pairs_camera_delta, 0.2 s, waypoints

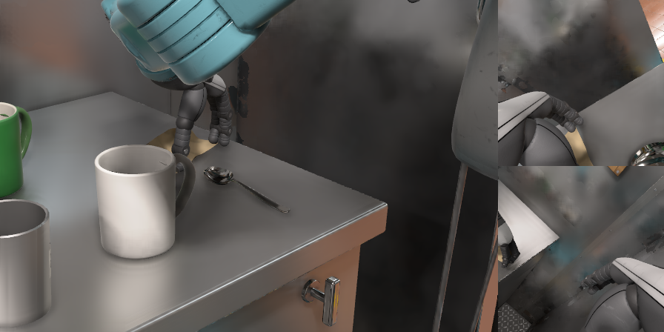R 165 -235 1010, -2 92 40, -70 -30 65, 96, tips 15 -12 123, 21 106 124, 4 106 125. L -62 -23 1014, -2 92 40, -47 35 -81, 87, tips 15 4 124, 21 -97 125, 4 -98 125. Camera 400, 2 -92 -40

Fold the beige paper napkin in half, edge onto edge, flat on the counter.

L: position x=+0 y=+1 z=+0 grip=-1 thumb thumb_x=+0 thumb_y=+0 thumb_z=+0 index index_x=+0 index_y=+0 index_z=+0 middle middle_x=+0 middle_y=+0 middle_z=+0
